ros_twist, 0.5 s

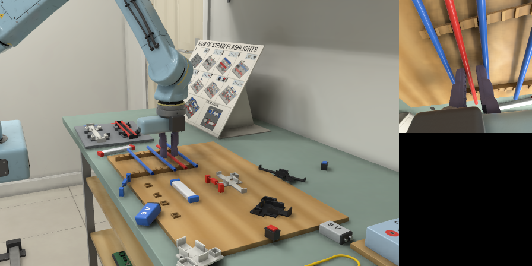R 493 -246 34, 0 0 -100, -100 -1 0, 15. Base. Camera 155 -1092 333, 42 87 -27, 90 -44 0

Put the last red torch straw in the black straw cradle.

twist: {linear: {x: 0.000, y: 0.000, z: -0.001}, angular: {x: 0.00, y: 0.00, z: 0.00}}
gripper: {position: 0.000}
cmd_vel: {linear: {x: 0.000, y: 0.000}, angular: {z: 0.000}}
